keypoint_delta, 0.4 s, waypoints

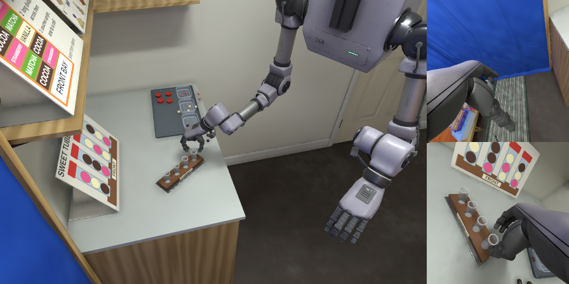R -89 954 940, -1 100 -4, -99 -1 16, 40, tips 14 19 124, 23 75 126, 5 74 125, -11 40 66, -27 38 59. L 354 727 449, 0 100 0, 72 0 69, 96, tips 15 12 123, 26 -105 124, 5 -106 125, -16 -106 122, -40 -102 103. Base. Camera 1040, 0 70 72, 100 0 0

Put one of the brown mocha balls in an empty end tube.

R500489500504499500496499501t500500500i500500500m500500500r500500500l500500500 L500500500 B500500500
